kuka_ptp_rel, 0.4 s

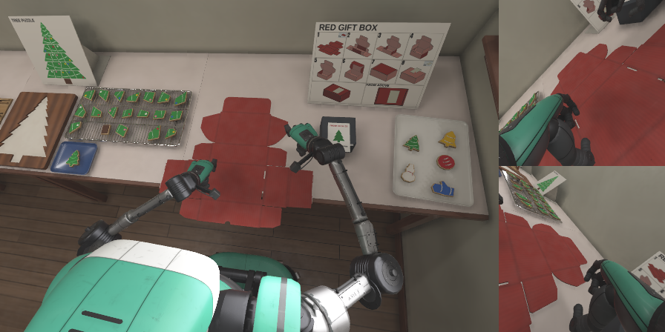R joints 42 50 -34 96 71 -49 -14, 596 -204 880, 20 18 -96, 77 58 26, 29, tips 16 16 107, 16 77 108, 6 44 74, -10 40 67, -21 39 60. L joints 35 36 -47 127 20 -89 46, 443 82 854, 0 3 -100, -98 18 1, 29, tips 16 -16 107, 16 -78 108, 6 -44 74, -10 -40 66, -21 -39 60. Torso joints 236. Base. Camera 149 -210 1764, 36 16 -92, 13 -98 -12

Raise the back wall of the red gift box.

R: PTP_REL {A1 3.49, A2 -4.62, A3 0.77, A4 -9.87, A5 10.03, A6 -1.03, A7 -17.45}
L: PTP_REL {A1 -0.59, A2 -2.67, A3 -2.53, A4 -0.11, A5 -2.34, A6 0.43, A7 0.92}
L: GRIP(29.1)
